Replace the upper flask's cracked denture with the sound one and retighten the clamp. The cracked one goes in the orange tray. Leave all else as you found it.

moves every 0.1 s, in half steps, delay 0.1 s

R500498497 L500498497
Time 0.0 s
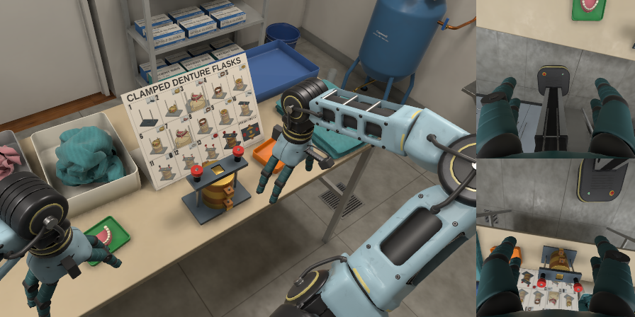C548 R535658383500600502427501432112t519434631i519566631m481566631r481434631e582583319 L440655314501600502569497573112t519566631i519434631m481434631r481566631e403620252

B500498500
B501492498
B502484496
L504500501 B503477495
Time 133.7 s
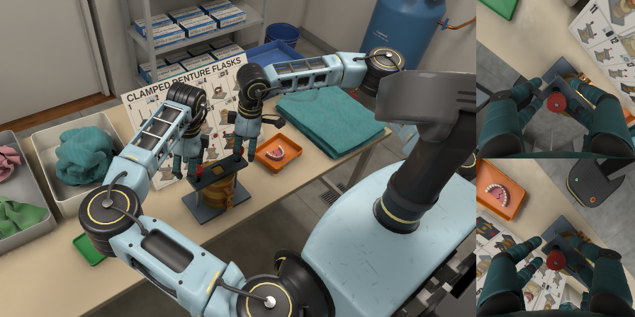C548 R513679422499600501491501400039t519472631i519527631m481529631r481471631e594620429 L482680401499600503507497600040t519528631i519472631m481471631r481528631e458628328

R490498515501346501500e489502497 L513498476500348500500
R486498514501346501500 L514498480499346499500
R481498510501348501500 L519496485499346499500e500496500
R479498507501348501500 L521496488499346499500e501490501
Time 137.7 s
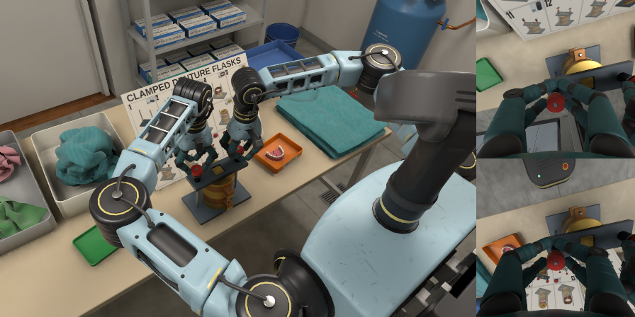C548 R514679420501600502406502467000t519489627i519505625m481521631r481479630e590617428 L484681405502600501593498536000t519509627i519495625m481480630r481520630e461628333

R501498499
hold
hold
hold
R501498499500500500500
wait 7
R503498497500498500500 L500498497500498500500
R504498496500488500500t500497501i500503501m500487495r500514495 L500498497500488500500t500502500i500498501m500514495r500486495
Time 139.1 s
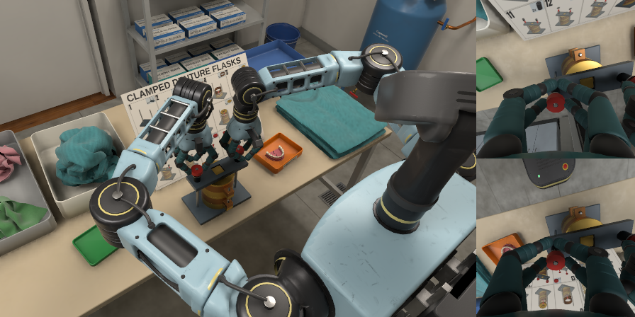C548 R514679420501600501406501467000t519489627i519505625m481521631r481479630e590617428 L484681405502600501593498536000t519509627i519495625m481480630r481520630e461628333

R510496499500446500500t500491502i500512504m500496498r500504498 L494498491500446500500t500510502i500488504m500504498r500496498
R515496504500400500500t500485503i500521505m500505500r500495500 L490498487500400500500t500517503i500479505m500494500r500505500
R517496512500366500500t500486503i500520505m500507501r500493501 L488498481501366501500t500516504i500480505m500492501r500508501
R515498519501352501500m500508501r500493501 L489496477500354500500t500510502m500492501r500508501
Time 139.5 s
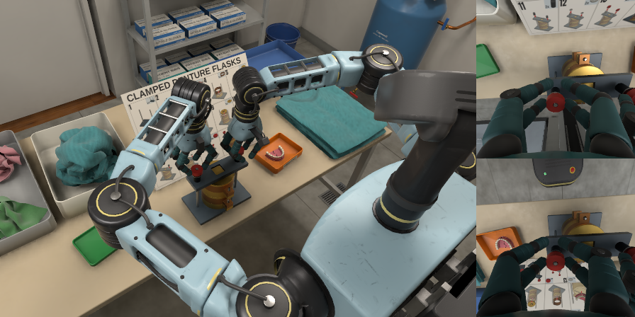C548 R514679421501600501418501443018t519480629i519515628m481522630r481478630e591617428 L483680404502600502581497559017t519518629i519486628m481478630r481522630e461628332

R510500521501348501500m500505501 L490498476500350500500i500493501m500495501r500505501
R504500524500348500500t500499500m500502500r500498500 L495498474500348500500m500498500r500502500
R498500524501348499500 L502498476500346500500
R494500523501348499500 L507498476500346500500m500501500
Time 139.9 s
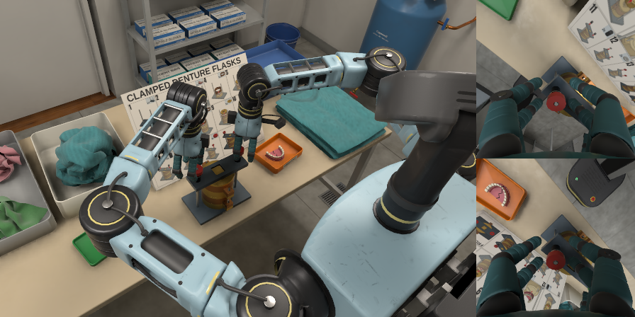C548 R513679422499600501491501400040t519472631i519528631m481528631r481472631e594620429 L482680401499600503507497600040t519528631i519472631m481471631r481528631e458628328

R490500518501346501500e489502497 L512500478500348500500
R488498514501346501500e486504497 L516500479499348499500
R484500510501346501500e482504495 L520500483499348499500
R482500507501348501500 L521498488499348499500r500499500
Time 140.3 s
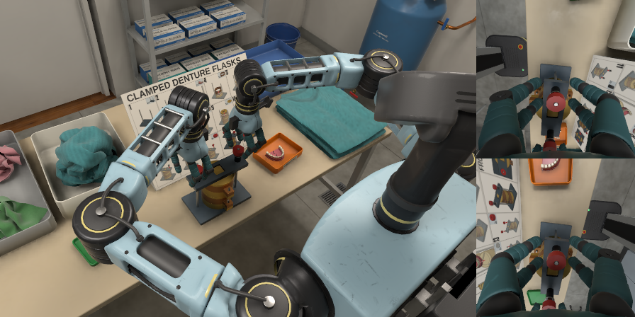C548 R512679422498600500572501431040t519472631i519528631m481528631r481472631e592621429 L483680398497600502426497567040t519528631i519472631m481472631r481529631e457629326

R477500502500348500500 L524498493500348500500
R476498498500348500500 L525498500500346500500e507496510
R479496493501348501500 L525500506500346500500e510496516
R482496490501356501500 L521502507500354500500e511496517
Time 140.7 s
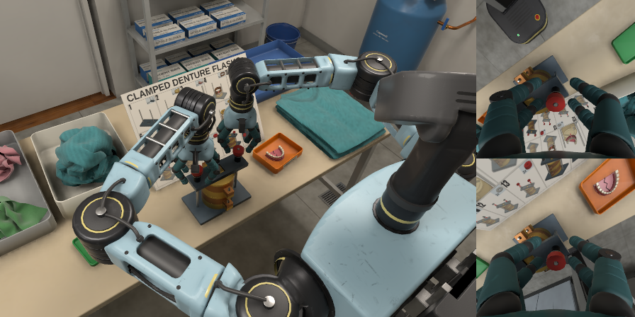C548 R511679420499600498599501513040t519472631i519528631m481528631r481472631e588622428 L487680398497600499401497484040t519528631i519472631m481472631r481528631e457629326

R489496489501396501500 L514502506500398500500
L508500503501446499500
L503498500501480499500
hold
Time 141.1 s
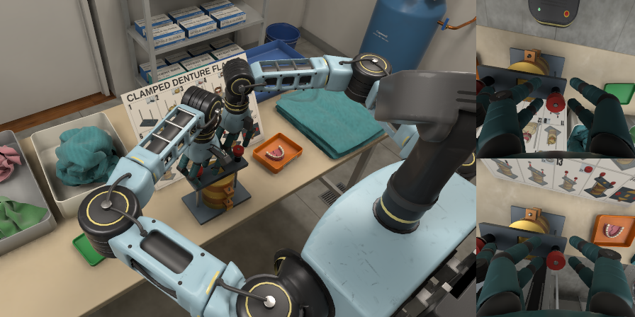C548 R511678420500600498570501571040t519472631i519528631m481528631r481472631e586623427 L489681399498600497432497427040t519528631i519472631m481472631r481528631e458628328

hold
hold
R503500500t500512500i500488500m500488500r500512500 L501500499500502500500t500488500i500512500m500512500r500488500
R503500500500502500500
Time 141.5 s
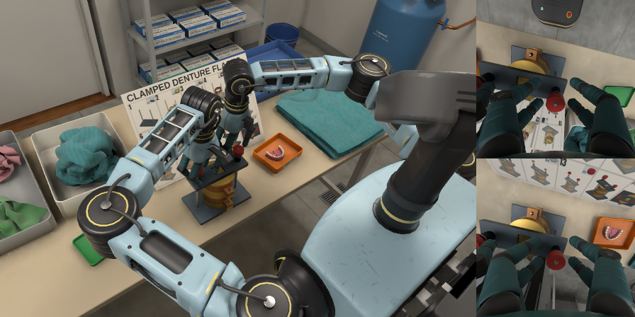C548 R511678419500600498569501572039t519472631i519528631m481528631r481472631e586623427 L489680399499600498433498425040t519528631i519472631m481473631r481528631e458628328

Rt500512500i500488500m500488500r500512500 L503500497500504500500t500488500i500512500m500512500r500488500
R503500500500512500500t500500499i500497499m500497499r500503499 L500500497500512500500t500501499i500501499m500503498r500497498
R508500503500552500500t500501498i500494497m500491496r500509496 L496500493500552500500t500500498i500504497m500509496r500491496
R515500507500598500500t500505497i500489494m500484493r500516493 L489500489500598500500t500495496i500510495m500516493r500484493
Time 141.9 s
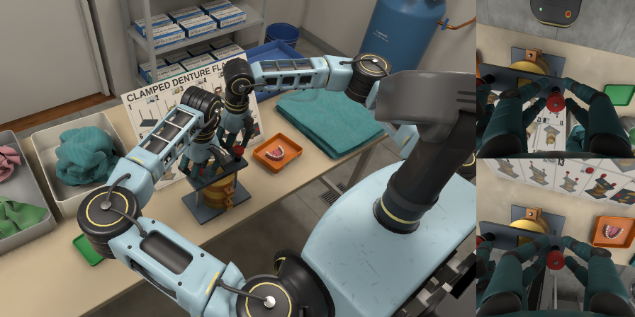C548 R511678420500600498572501569017t519483630i519516631m481521632r481479632e586623427 L489680399499600498430498429019t519518631i519483631m481478632r481522632e458628328

R521500507500632500500t500508496i500486493m500481492r500519492 L483498488500632500500t500492496i500513494m500519492r500481493
R525500503500648500500t500506498i500490495r500518493 L479498490500648500500i500510496
R528500500500652500500i500495498 L477498497500652500500t500497499i500505498m500518493
R528500495500652500500i500499500 L477498502501654501500t500499500i500501499
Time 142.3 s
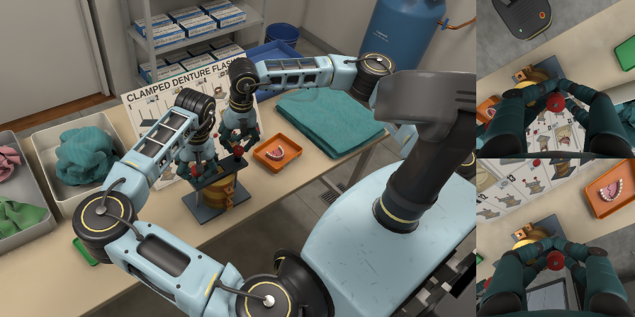C548 R511679421498600499600502501000t519490627i519504625m481520631r481480631e589622428 L486681398498600499400498496000t519511627i519494625m481480631r481521631e457629326

R527500491500652500500e521490505 L480498508501654501500i500500501
R524500485500654500500 L481496512501652501500i500499500
R520500481499654499500 L486496517501652501500
R514500478499654499500 L488496520501652501500i500501500
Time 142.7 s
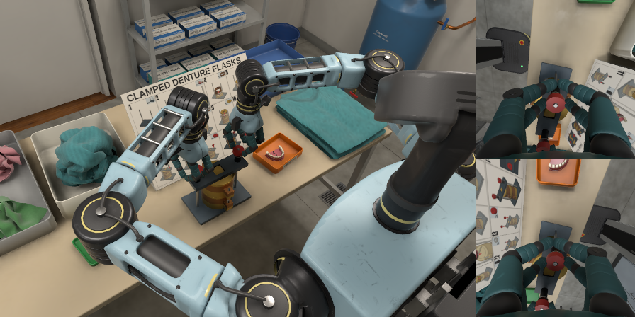C548 R513679422497600501563502423000t519490627i519504625m481520630r481479631e593621429 L483681399498600501434498575000t519510627i519494625m481480631r481521631e457629326

R509498475499652499500 L494496523501654501500
R503498475499652499500 L500496523501654501500i500501500
R498498475499654499500e490488496 L505496523501654501500
R492500474500654500500e482484493 L510498521503652500500
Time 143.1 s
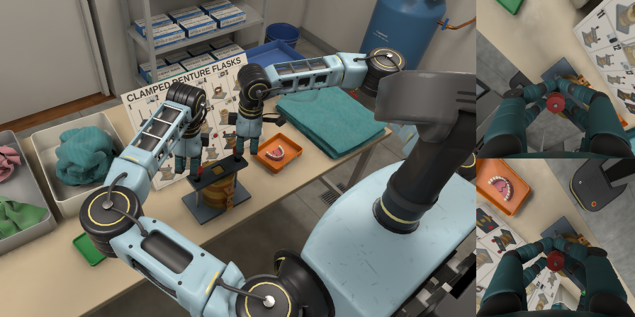C548 R514679421499600502479501402000t519490627i519504625m481520630r481480630e594620429 L482681402500600502518498598000t519510627i519495626m481480631r481521631e459629329

R488500479500654500500 L515498516501652499500
R485500481500644500500 L518498513500644500500
R489500489499604501500 L515498507500604500500
hold
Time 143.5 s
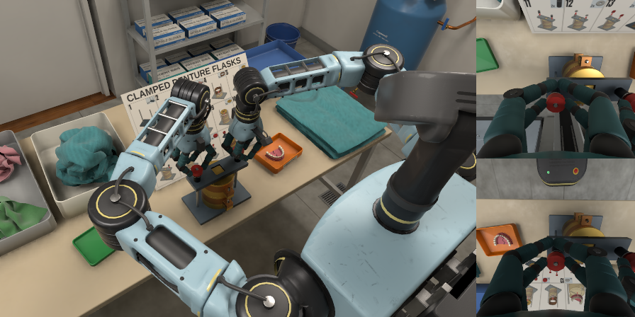C548 R515679420501600502412502452000t519490627i519504625m481520631r481480630e591617428 L483681405502600502587498550000t519510627i519495625m481480631r481521631e461629332

hold
hold
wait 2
R501498499500498500500t500499500m500483494r500516494 Lt500501501i500499500m500517494r500483494
R504498499500488500500t500495502i500507503m500490497r500509497 L500498497500488500500t500506502i500493502m500510496r500490496
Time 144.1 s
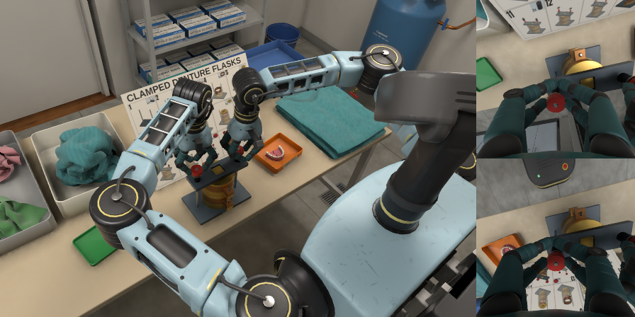C548 R515679420500600501406501466000t519490627i519504625m481520631r481480630e591617428 L484681405502600501593497537000t519510627i519495625m481480631r481521631e461629333

R508500503500446500500t500487503i500517505m500501500r500498500 L494496494500446500500t500513504i500483505m500499500r500501500
R514500506500400500500t500484503i500523505m500507500r500492500 L487496490500400500500t500516503i500479505m500492500r500507500
R517500512501368499500m500508500r500492501 L488498484500368500500m500492501r500507501
R515498516501354499500m500507501r500493501e507510504 L488500479500354500500m500493500r500507500e489496483
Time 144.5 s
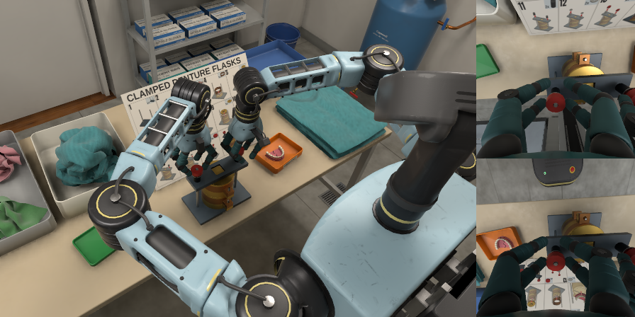C548 R514679420500600501418501443023t519479630i519517630m481523631r481477630e592618428 L483681404502600502581497559024t519522630i519482630m481477631r481523631e461629332

R511498520501350499500m500503501r500497501e506508503 L492502474500348500500m500497500r500503500
R504498521500348500500m500501500 L496500473500346500500r500501500
R498498521500346500500 L500500472500348500500
R495498521500346500500m500499500r500501500 L505500473500348500500i500499500m500501500
